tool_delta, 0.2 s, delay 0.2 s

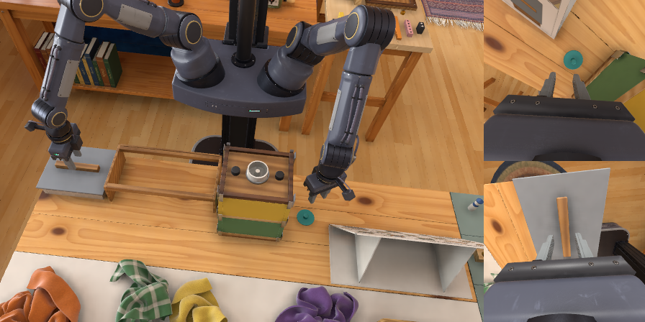R -472 1022 695, 0 100 0, 9 0 100, 42. L 293 1011 581, 0 100 0, -91 0 -42, 34. Camera 1122, 5 82 57, 100 -6 0

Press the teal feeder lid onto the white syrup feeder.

R500500500500500500500 L497500559500501500500
